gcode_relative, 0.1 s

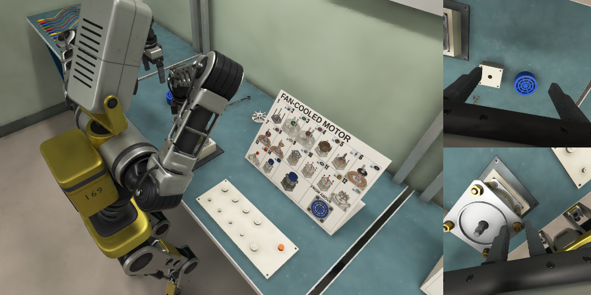R 297 31 178, 0 0 -100, -52 -86 0, 27. L 352 334 226, 0 -1 -100, 0 100 -1, 110. Base. Camera -79 -614 863, 43 53 -73, 77 -64 0

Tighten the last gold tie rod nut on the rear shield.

T1 G91 G1 X0.0 Y0.0 Z0.0 A0.0 B0.0 C0.0 S24.4
